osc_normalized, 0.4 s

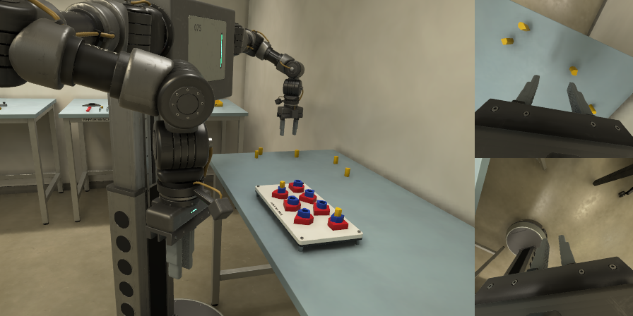R 344 -477 1006, 0 0 -100, -4 -100 0, 20. L 209 653 977, 0 0 -100, 68 73 0, 56. Base. Camera 614 -898 1357, -37 88 -31, 91 40 4

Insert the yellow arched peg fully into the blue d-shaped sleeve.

[0.000, 0.000, 0.000, 0.000, 0.000, 0.000, 0.63, 0.129, 0.157, -0.202, -0.002, 0.000, 0.091, 0.22, 0.000, 0.000, 0.000]
